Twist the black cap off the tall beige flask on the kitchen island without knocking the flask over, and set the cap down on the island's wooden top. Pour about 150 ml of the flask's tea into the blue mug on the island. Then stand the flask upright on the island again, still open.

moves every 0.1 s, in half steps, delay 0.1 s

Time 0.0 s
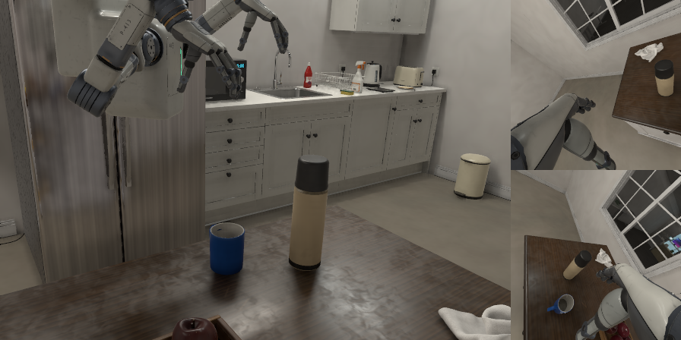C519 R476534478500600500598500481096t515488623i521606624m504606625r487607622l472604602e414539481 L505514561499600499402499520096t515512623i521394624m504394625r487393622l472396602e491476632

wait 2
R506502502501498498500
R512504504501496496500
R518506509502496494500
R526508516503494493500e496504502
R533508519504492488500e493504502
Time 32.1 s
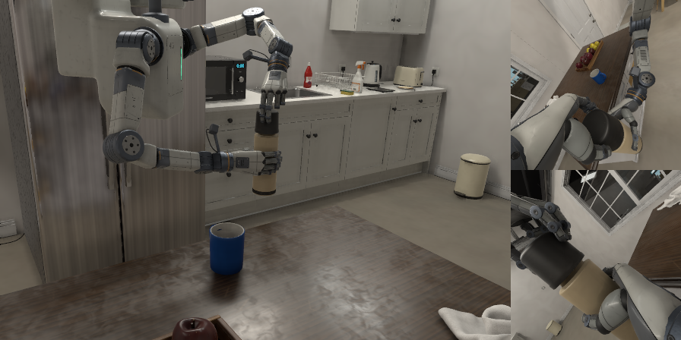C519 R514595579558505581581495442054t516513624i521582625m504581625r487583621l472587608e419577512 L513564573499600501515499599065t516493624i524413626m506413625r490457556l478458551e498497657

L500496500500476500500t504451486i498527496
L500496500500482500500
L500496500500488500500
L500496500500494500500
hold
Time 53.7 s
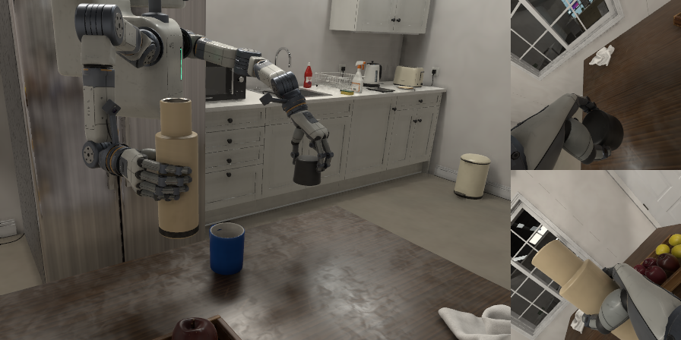C519 R471562438600504498499495400054t515513624i521583625m504581625r487584621l472589609e421503479 L539585522499600500425499566064t516492625i524413625m507413625r490457556l478458551e495529600

hold
L500498503
Rt504546487i499478498l501498500
hold
hold
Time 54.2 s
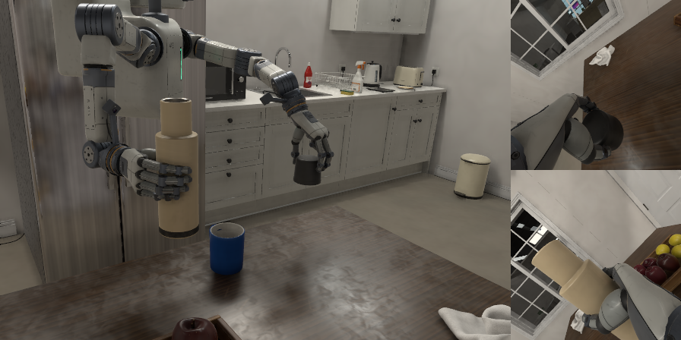C519 R471562438600504498499495400054t515513624i521583625m504581625r487584621l472589608e421503479 L540585522499600500425499566064t516492625i524413625m507413625r490457556l478458551e495529601

Rl501496501 L500500500
R500506500e504506501 L500508500e498508499
R500520500e504520501 L499522502e500522500
R499534502e502534501 L499536502e500536500
R499544502e497542500 L500546500e498544499
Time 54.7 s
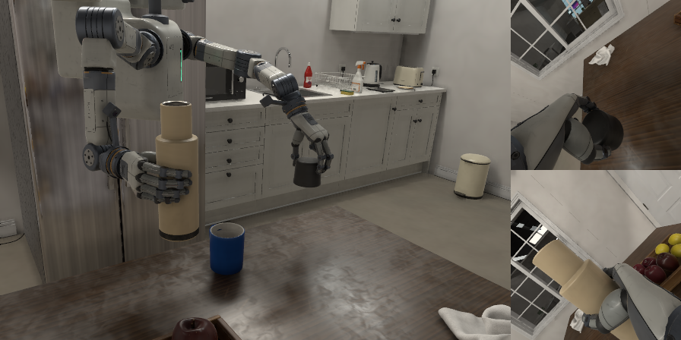C519 R471565438600504498499495400054t516513624i520583625m504581625r487583621l472588609e421506478 L539587522499600500425499566064t516492625i524413625m507413625r490457556l478458551e495531601

R499550502e496550499 L500552500e497548498
R500544500e500544500 L500546500e498544499
R500542500500500503500e502540501 L499542502e500544500
R500538500e502536501 L499538502e500540500
R500532503e504534501 L500536503e500536500
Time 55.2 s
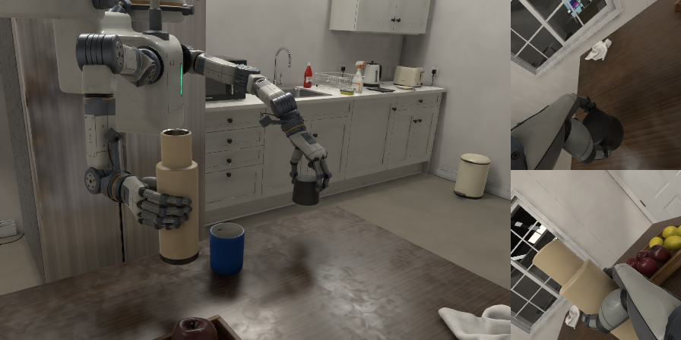C519 R471578438600505498499495400054t516513624i520583625m504581625r487583621l472588609e420519478 L540600522499600500425499566064t516492625i524413625m507413625r490457556l478458551e494543600

R499532502e503534500 L502534501e500536500
R500530500e502532501 L500532500e500534500
R500534500e502536501 L499536502e500538500
R499534502e503534500 L499536502e503538500
R499528502e506530502 L499532502e502534501
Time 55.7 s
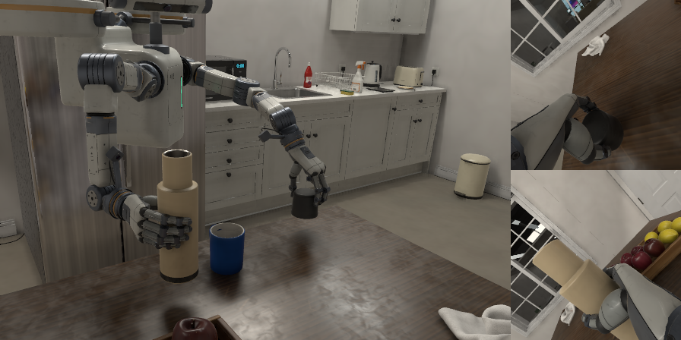C519 R471587438600505498499495400054t516513624i520583625m504581625r487583621l472588609e420528478 L540610522499600500425499566064t516492625i524413625m507413625r490457556l478458551e494553600

R500518503e510520503 L500518500e502526501
R502504501
hold
hold
hold
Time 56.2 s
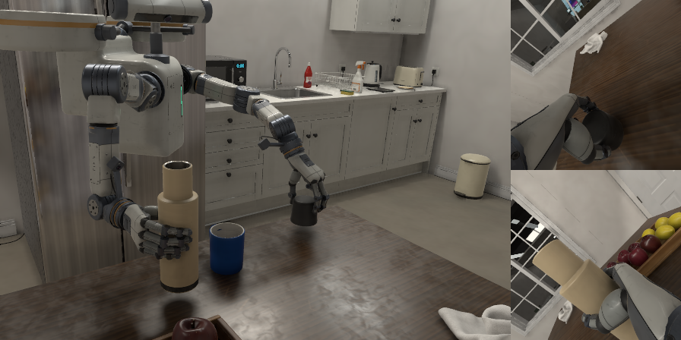C519 R471592438600505498499496400054t516513624i520583625m504581625r487583621l472588609e422533479 L540614522499600500425499566064t516492625i524413625m507413625r490457556l478458551e495559601

hold
L500502500
L500506500
L499510502
L499512502
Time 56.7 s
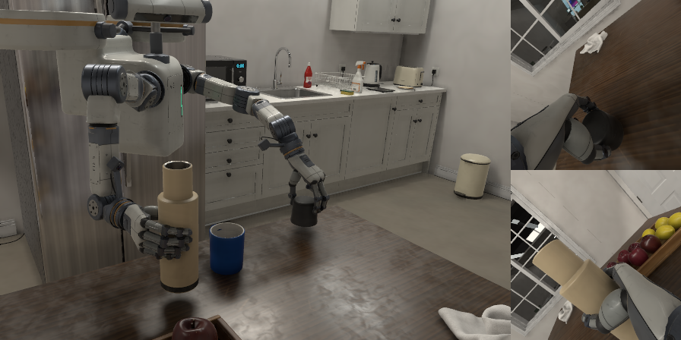C519 R471592438600505498499495400054t516513624i520583625m504581625r487583621l472588609e422533479 L540615522499600500425499566064t516492625i524413625m507413625r490457556l478458551e494559600

Rt503546486i501477498l500498501 L500510500
L500510500
L499508502
L500508503
Rl500498500 L500506503
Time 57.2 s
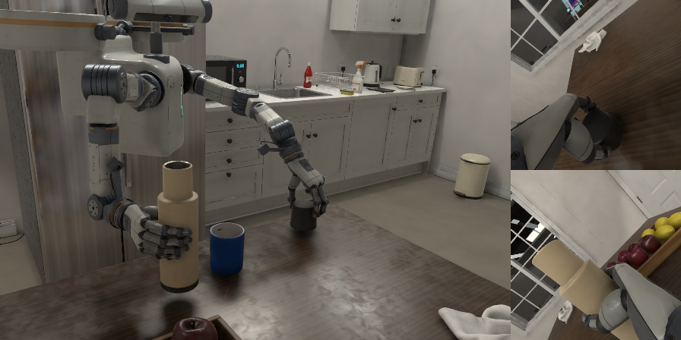C519 R471592438600505498499495400054t515513624i521583625m504581625r487583621l472589609e422533479 L539618522499600500425499566064t516492625i524413625m507413625r490457556l478458551e494561600

L502506501
L500506500
Ri500478498l500497501
L499504502
L499504502
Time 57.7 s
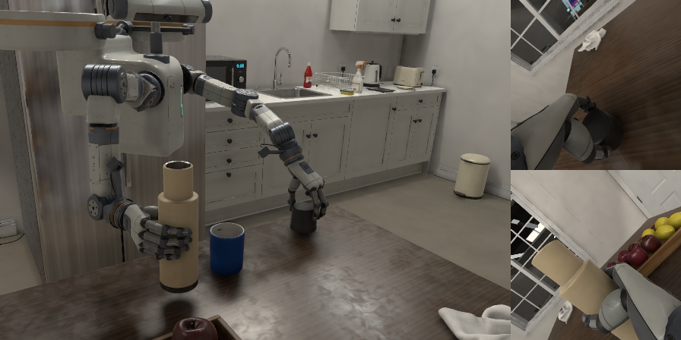C519 R471592438600505498499495400054t515513624i521583625m504581625r487583621l472589608e422533479 L540620522499600500425499566064t516492625i524413625m507413625r490457556l478458551e493561600

L500504500
L500504500
L500504500
L500500500
hold
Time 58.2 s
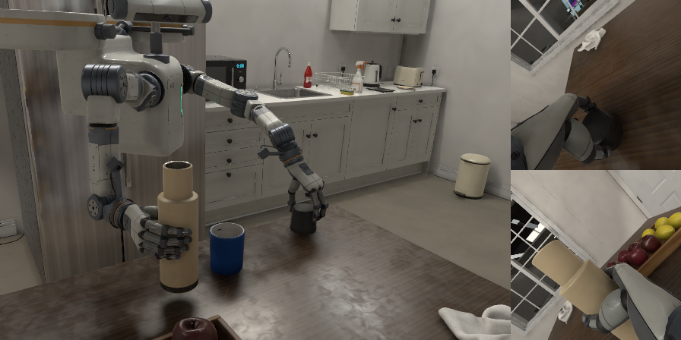C519 R471592438600505498499495400054t515513624i521583625m504581625r487583621l472589609e422533479 L540620522499600500425499566064t515492625i524413625m507413625r490457556l478458551e493562599

hold
hold
hold
hold
Lt503456489i497525497m500522495
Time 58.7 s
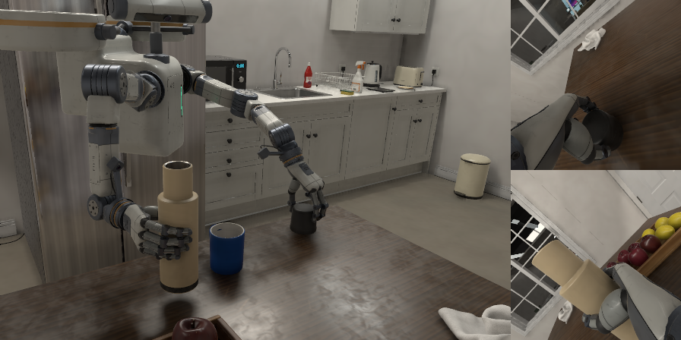C519 R471592438600505498499495400054t515513624i521583625m504581625r487583621l472589609e421533479 L540620522499600500425499566064t515492625i524413625m507413625r490457556l478458551e493562599

L499500502t501479498i498511500m500510499
Lt500501500i500499500m500499500
Lt500502500i500497500m500497500
Lt500504500i500496500m500496500
Lt500514499i500488500m500488500r500501502l500501501
